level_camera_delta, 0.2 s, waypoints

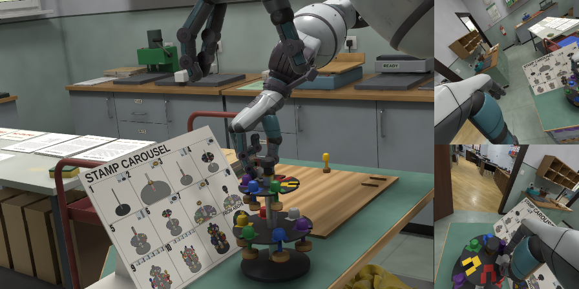R 55 380 1237, 5 99 -16, -96 0 -28, 7, tips 21 38 153, 24 75 155, 9 55 79. L 32 101 817, 0 100 0, 93 0 -37, 119, tips 21 14 152, 30 -130 154, 6 -130 154. Base. Camera 590, -2 25 97, 100 10 0

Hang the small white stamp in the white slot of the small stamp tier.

R493500498499486501493t501506499i501494498m500500500 L500500500 B500500500
